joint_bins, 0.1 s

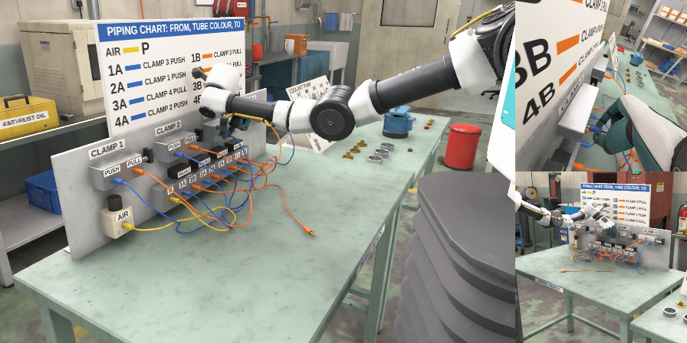R joints 54 22 39 -29 -86 109, 568 -579 181, 29 -18 -94, -50 -87 2, 1, tips 14 35 124, 16 57 125, 6 45 63, -10 43 56, -22 42 51. Torso joints 389. Base. Camera 353 537 528, 10 -92 -38, -99 -11 1

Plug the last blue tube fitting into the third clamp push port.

128 128 128 128 128 128 0 126 122 130 127 133 130 128 128 128 128 128 128 128 128 128 128 128 128 128
